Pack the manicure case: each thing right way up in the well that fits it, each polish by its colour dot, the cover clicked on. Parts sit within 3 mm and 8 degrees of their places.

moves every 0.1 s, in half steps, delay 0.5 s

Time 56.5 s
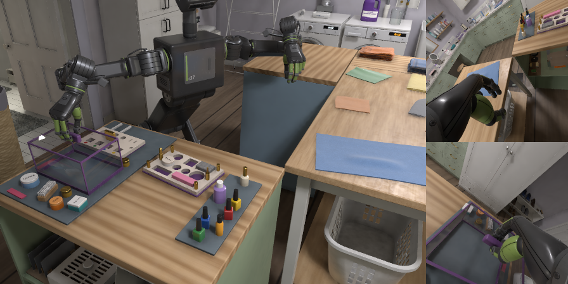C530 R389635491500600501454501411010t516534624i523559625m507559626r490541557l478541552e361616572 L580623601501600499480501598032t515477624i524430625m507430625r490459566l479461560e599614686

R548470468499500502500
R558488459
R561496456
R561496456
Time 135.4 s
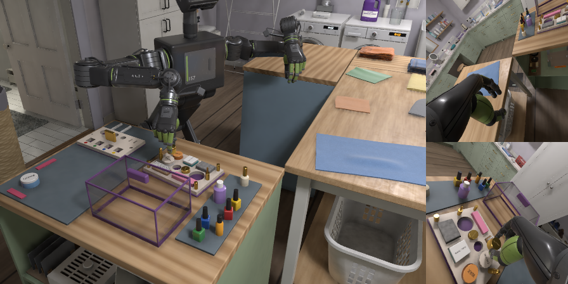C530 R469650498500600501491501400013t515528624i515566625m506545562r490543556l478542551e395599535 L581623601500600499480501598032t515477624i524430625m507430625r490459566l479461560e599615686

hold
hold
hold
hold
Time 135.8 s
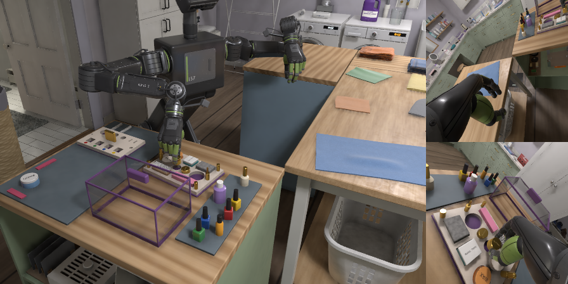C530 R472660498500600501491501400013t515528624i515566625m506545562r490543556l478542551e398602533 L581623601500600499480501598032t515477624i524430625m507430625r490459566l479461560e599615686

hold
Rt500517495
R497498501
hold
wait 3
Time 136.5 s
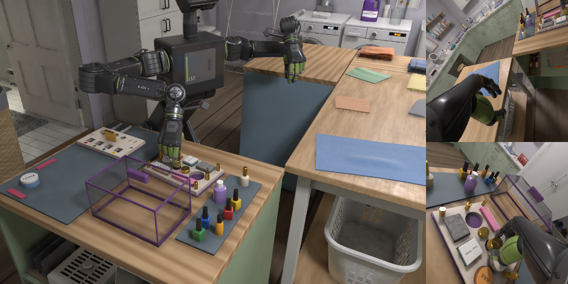C530 R471662498500600501491501400013t515528624i515566625m506545562r490543556l478542551e398602533 L581623601500600499480501598032t515477624i524430625m507430625r490459566l479461560e599615686

R497498501
R497500501
hold
R499502502
R499502502
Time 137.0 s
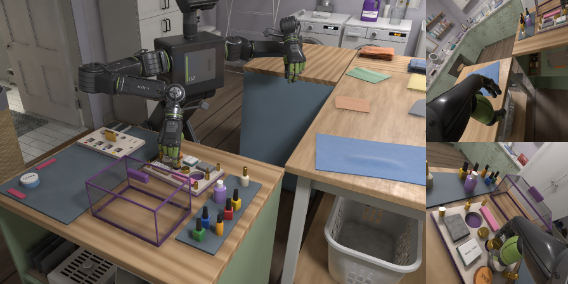C530 R471662498500600501491501400013t514528624i515566625m506545562r490543556l478542551e398602533 L581623601500600499480501598032t515477624i524430625m507430625r490459566l479461560e599615686

R499504502
R499504502
R497504501
R497504501
R499504502
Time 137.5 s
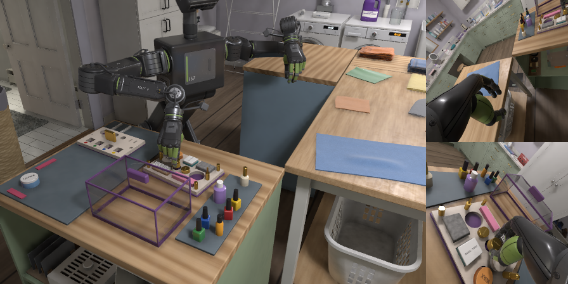C530 R471662498500600501491501400013t514528624i515566625m506545562r490543556l478542551e398603533 L581623601500600499480501598032t515477624i524430625m507430625r490459566l479461560e599615686

R499504502
hold
R497498501
hold
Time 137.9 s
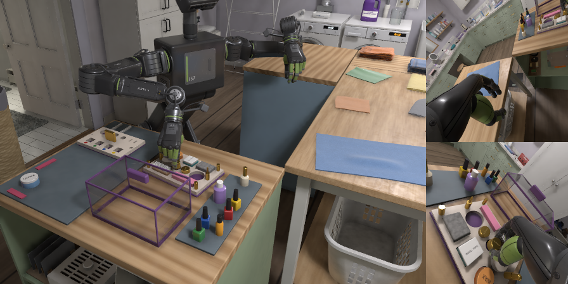C530 R471664498500600501491501400013t514528624i515566625m506545562r490543556l478542551e398603533 L581623601500600499480501598032t515477624i524430625m507430625r490459566l479461560e599615686

Rt503517496
hold
hold
hold
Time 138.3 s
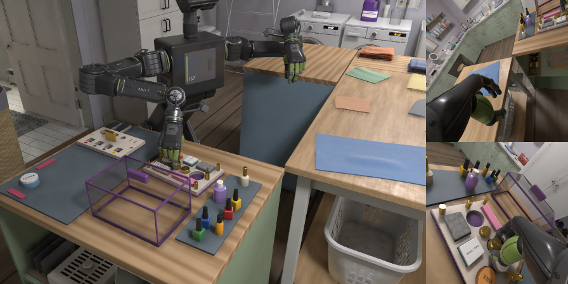C530 R471664498500600500491500400013t514528624i515566625m506545562r490543556l478542551e398603533 L581623601500600499480501598032t515477624i524430625m507430625r490459566l479461560e599615686

hold
hold
R499496502
hold
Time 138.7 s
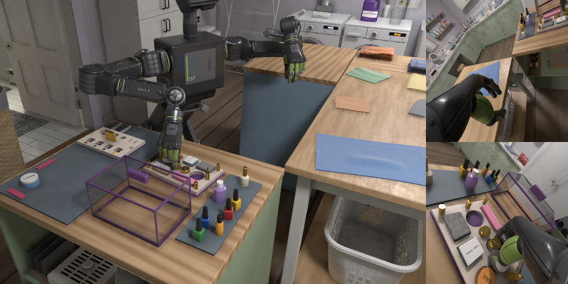C530 R471664498500600501491500400013t515528624i515566625m506545562r490543556l478542551e398603533 L581623601500600499480501598032t515477624i524430625m507430625r490459566l479461560e599615686

R502498501
R502500501
R499500502
R497502501
R497502501
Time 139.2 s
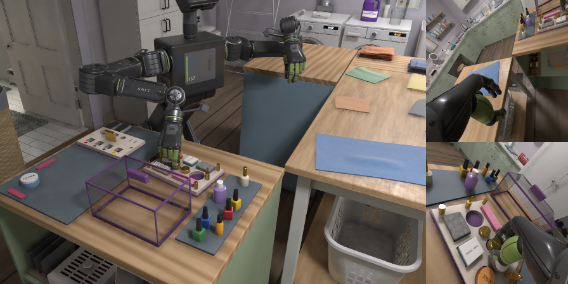C530 R471664498500600501491501400013t515528624i515566625m506545562r490543556l478542551e398603533 L581623601500600499480501598032t515477624i524430625m507430625r490459566l479461560e599615686

R497502501
R499502502t501517495
R499502502
R499502502
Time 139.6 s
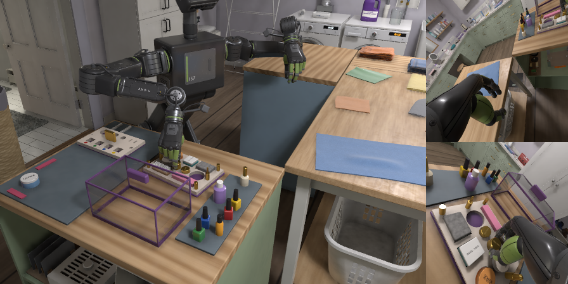C530 R471664498500600501491501400013t515528624i515566625m506545562r490543556l478542551e398603533 L581623601500600499480501598032t515477624i524430625m507430625r490459566l479461560e599615686

hold
hold
hold
Rt500510497i502490498
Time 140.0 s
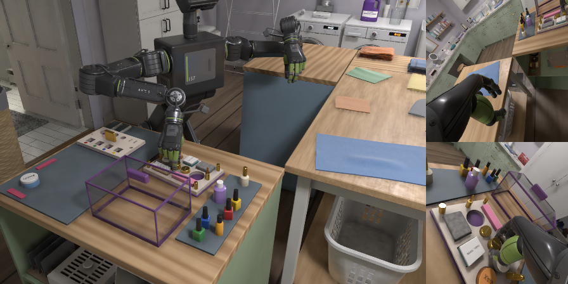C530 R471665498500600501491501400013t515528624i515566625m506545562r490543556l478542551e398604533 L581623601500600499480501598032t515477624i524430625m507430625r490459566l479461560e599615686

Rt500502500i500498500
Rt500498500i500502500
Rt500496500i499504500
Ri500503500
hold
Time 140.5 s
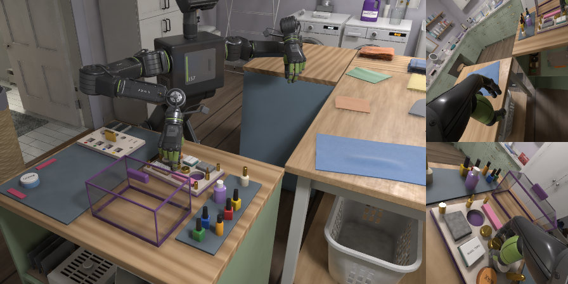C530 R471666498500600501491501400013t515528624i515566625m506545562r490543556l478542551e398604533 L581623601500600499480501598032t515477624i524430625m507430625r490459566l479461560e599615686

hold
hold
R497496501
R497488501i500501500
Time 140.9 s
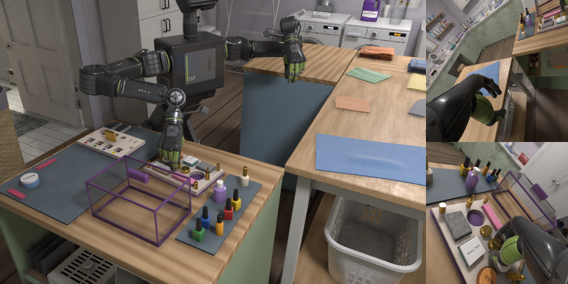C530 R471666498500600500491500400017t515525625i515569625m506545562r490543556l478542551e398604533 L581623601500600499480501598032t515477624i524430625m507430625r490459566l479461560e599615686

R499476502t500499500i500500499m500499502r500499502l500499501
R499468502i500499500m500499506r500498504l500498504
R499466502i500500501r501497505l501498506
R499472502i500501501m500500506r500499506l501499503
R497480501m500500506l500500502
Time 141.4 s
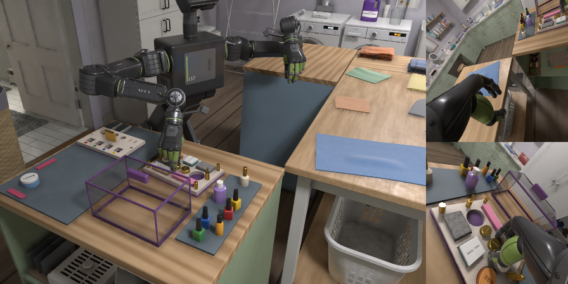C530 R471665498500600501491501400019t515523624i515570625m506545562r490543556l478542551e398604533 L581623601500600499480501598032t515477624i524430625m507430625r490459566l479461560e599615686

R497488501m500500505r500500504l500500502
Rr500500502
Rm500500502r500500502
Rl500500502
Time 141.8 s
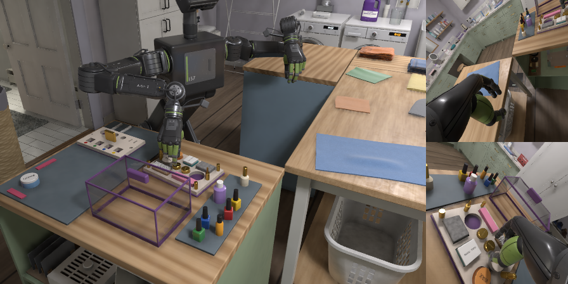C530 R471659498500600500491500400020t515523624i515571626m507544568r490541560l478540555e398602533 L581623601500600499480501598032t515477624i524430625m507430625r490459566l479461560e599615686

R499496502r500500501
R499490502
R499478502l501499501
R499468502
R488462504t500498500i500502500
R468462504498498499500
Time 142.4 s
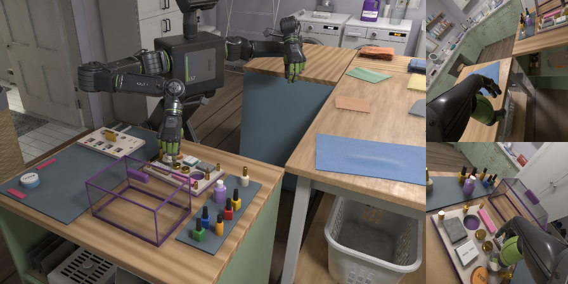C530 R471657498500600501491501400020t515522624i515571626m507543574r490541565l478540558e397602533 L581623601500600499480501598032t515477624i524430625m507430625r490459566l479461560e599615686

R447470508t500496500i500504500
R427484509500498500500
R416494509t500494500i500505500
R413498507500498500500
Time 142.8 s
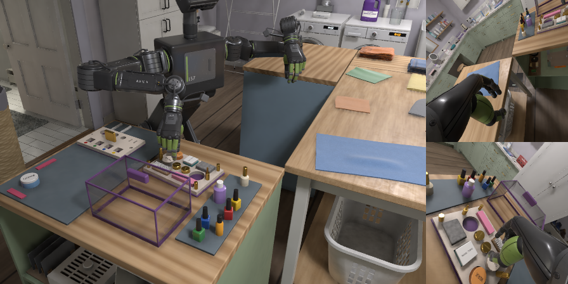C530 R471654498500600501491501400020t515522624i515571626m507543574r490541566l479539560e397601534 L581623601500600499480501598032t515477624i524430625m507430625r490459566l479461560e599615686

R411500507500498500500t500494500i500506500
R409500506500498500500
R410500504500498500500t501495500i500505500
R410500502500496500500e453546572
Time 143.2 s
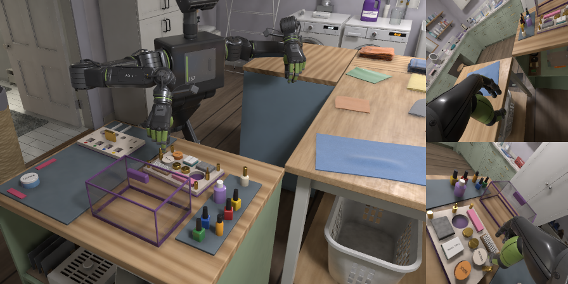C530 R460648499500600500492500400025t515519624i515575626m507543574r490541566l479539560e387603540 L581623601500600499480501598032t515477624i524430625m507430625r490459566l479461560e599615686

R409500500t500496500i500503500
R409500495500498500500
R411500490499498502500t500497500i500503500
R414498482499496502500
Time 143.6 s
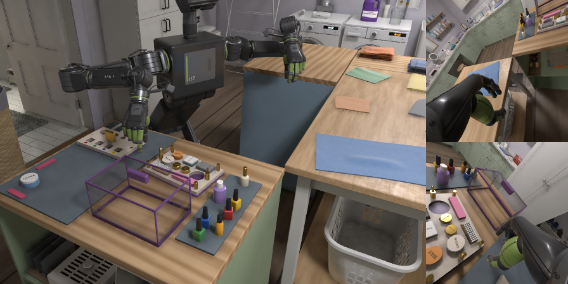C530 R441648500501600500494500400034t514513624i515581626m507543574r490541566l479539560e371611554 L581623601500600499480501598032t515477624i524430625m507430625r490459566l479461560e599615686

R415498476e489522537
R415498470500498500500e494520526
R417498466500498500500e496512516
R419500465499496502500e498506510
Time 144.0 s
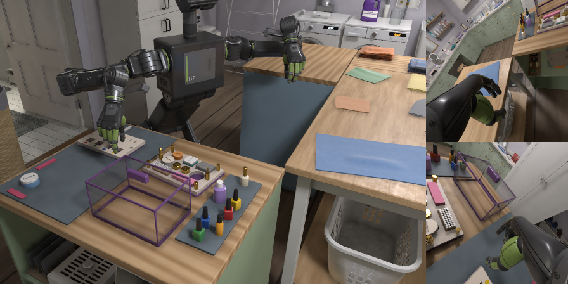C530 R421648500501600500496500400040t515509624i515585626m507543574r490541566l479539560e362620569 L580623601500600499480501598032t515477624i524430625m507430625r490459566l479461560e599615686

R421500465e498502504
R423500466498498499500e501500498
R423500466500498500500e503500493
R424496464499496502500
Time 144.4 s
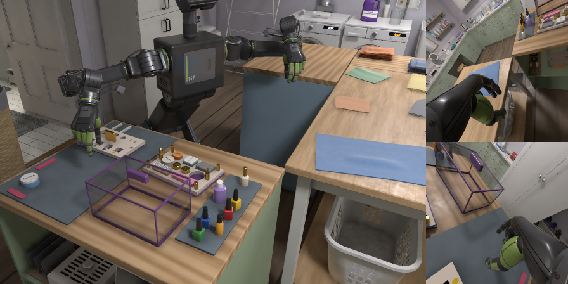C530 R402648494501600500498500400043t515507624i515587626m507543574r490541566l479539560e359625577 L580623601500600499480501598032t515477624i524430625m507430625r490459566l479461560e599615686

R424498464
R423500466499498502500
R428504470
R439514475498498499500
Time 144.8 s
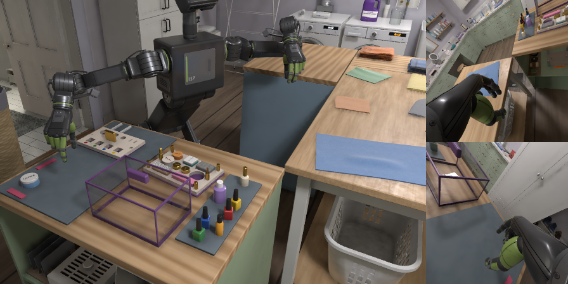C530 R383649487501600500501500400043t515507624i515587626m507543574r490541566l479539560e359626578 L580623601500600499480501598032t515477624i524430625m507430625r490459566l479461560e599615686

R456524480
R477532488499498502500e504506491
R492530494
R498522499
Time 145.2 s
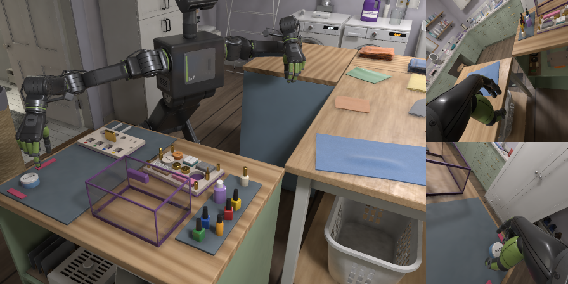C530 R366649478501600500503500400043t515507624i515587626m507543574r490541566l479539560e360623574 L580623601501600499480501598032t515477624i524430625m507430625r490459566l479461560e599615686

R501512503
R501504503
hold
hold
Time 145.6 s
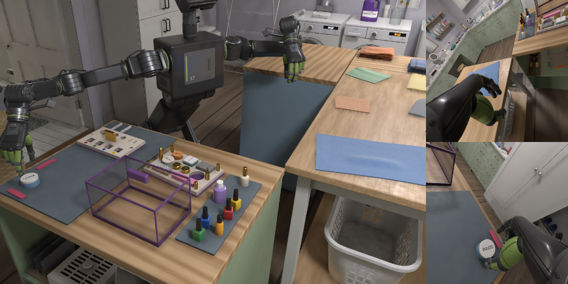C530 R356654474501600500505500400043t515507624i515587626m507543574r490541566l479539560e362622570 L580623601501600499480501598032t515477624i524430625m507430625r490459566l479461560e599615686

hold
hold
hold
hold
